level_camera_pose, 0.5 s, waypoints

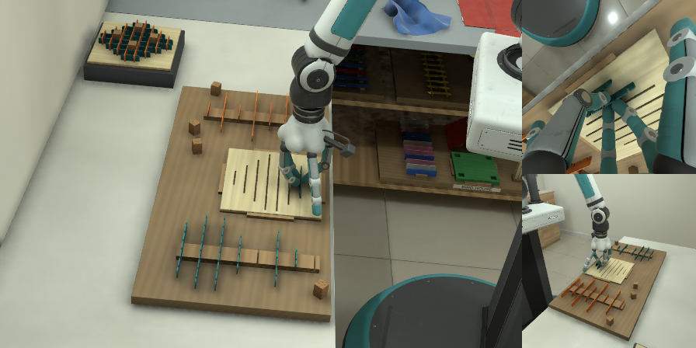R 155 1017 1262, 2 100 0, -100 2 8, 7, tips 0 -10 146, 104 -34 136, 8 9 147, -8 9 147, -104 -34 137. Camera 1068, 5 63 78, 100 -7 0
R539754566502600500400502508007t500500500i500500500m500500500r500500500l500500500

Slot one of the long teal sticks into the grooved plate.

R539752566i507498494m499500500l491497492
